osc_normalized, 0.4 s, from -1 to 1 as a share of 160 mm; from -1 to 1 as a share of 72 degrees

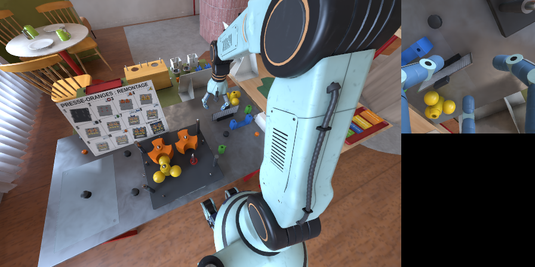R 459 -73 996, 0 0 -100, 87 49 0, 69, tips 0 -43 146, 37 21 146, -37 22 146. Base. Camera 37 183 1489, 49 -21 -85, -38 -92 0

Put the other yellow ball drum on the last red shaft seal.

[0.236, -0.443, -0.030, 0.002, 0.004, 0.072, 0.02, 0.000, 0.000, 0.000, 0.000, 0.000, 0.000, 0.000, 0.000, 0.000, 0.000, 0.000, 0.000]
